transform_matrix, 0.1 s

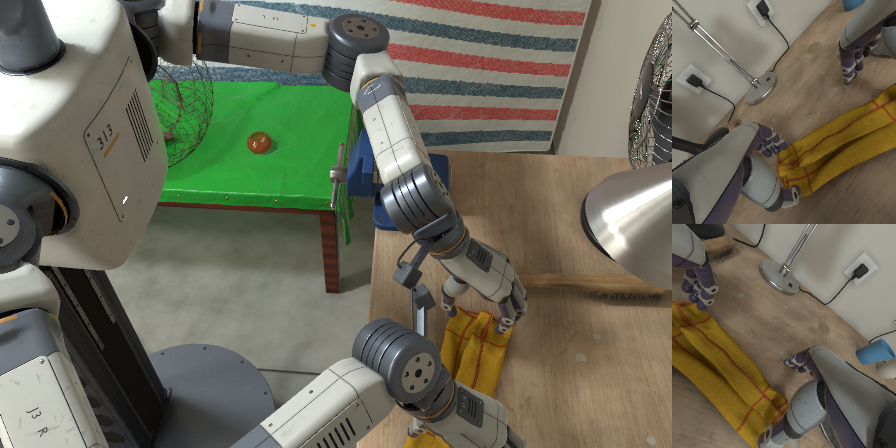R 591 -248 454, -8 1 -100, 99 -7 -8, 96, tips 15 -13 123, 21 103 125, 4 106 125, -13 106 122, -27 102 104. L 608 -62 458, -1 0 -100, -98 22 1, 56, tips 15 -14 124, 21 -85 125, 4 -86 125, -12 -88 122, -28 -105 102. Base. Camera 508 -594 1252, -12 65 -75, 99 13 -4
right matrix: 0.071 0.994 -0.084 0.591 0.997 -0.071 0.006 -0.248 0.000 -0.084 -0.996 0.454; gripper: 0.096; thumb: 0.015 -0.013 0.123; index: 0.021 0.103 0.125; middle: 0.004 0.106 0.125; ring: -0.013 0.106 0.122; little: -0.027 0.102 0.104
left matrix: -0.222 -0.975 -0.008 0.608 -0.975 0.222 0.000 -0.062 0.002 0.008 -1.000 0.458; gripper: 0.056; thumb: 0.015 -0.014 0.124; index: 0.021 -0.085 0.125; middle: 0.004 -0.086 0.125; ring: -0.012 -0.088 0.122; little: -0.028 -0.105 0.102
base: 0.000 0.000 0.000

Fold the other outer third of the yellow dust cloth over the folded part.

right index: 0.021 0.105 0.124; ring: -0.013 0.107 0.122; little: -0.028 0.105 0.102
left matrix: -0.223 -0.975 -0.008 0.620 -0.975 0.223 0.000 -0.065 0.002 0.008 -1.000 0.458; gripper: 0.049; thumb: 0.015 -0.016 0.124; index: 0.021 -0.080 0.125; middle: 0.004 -0.081 0.125; ring: -0.012 -0.083 0.122
